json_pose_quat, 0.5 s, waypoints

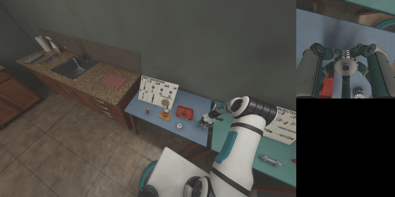R 637 -12 77, 0 0 -100, -83 56 0, 42, tips 0 -28 145, 27 -10 145, 17 24 145, -16 24 145, -28 -9 145. Base. Camera 8 227 982, 52 33 -79, 54 -84 0
{"arm": {"position": [0.637, -0.012, 0.077], "rotation": [0.002, 0.468, -0.884, -0.001], "gripper": 0.042, "thumb": [0.000, -0.028, 0.145], "index": [0.027, -0.010, 0.145], "middle": [0.017, 0.024, 0.145], "ring": [-0.016, 0.024, 0.145], "little": [-0.028, -0.009, 0.145]}, "base": [0.000, 0.000, 0.000]}

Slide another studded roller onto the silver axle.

{"arm": {"position": [0.617, 0.070, 0.125], "rotation": [0.003, 0.531, -0.847, 0.001], "gripper": 0.027, "thumb": [0.000, 0.002, 0.125], "index": [-0.011, 0.005, 0.116], "middle": [-0.008, -0.011, 0.114], "ring": [0.007, -0.013, 0.114], "little": [0.013, 0.004, 0.114]}}
